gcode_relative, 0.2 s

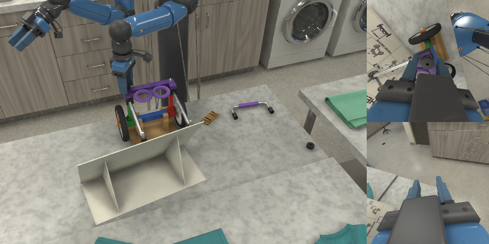R 412 -581 415, 61 -67 -42, -74 -67 0, 40. L 485 -216 262, 0 -2 -100, -93 38 0, 45. Base. Camera 1556 -111 1062, -73 7 -68, 10 100 0

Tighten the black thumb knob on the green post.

T2 G91 G1 X-0.2 Y-0.3 Z0.6 A0.0 B-0.2 C13.3 S45.1
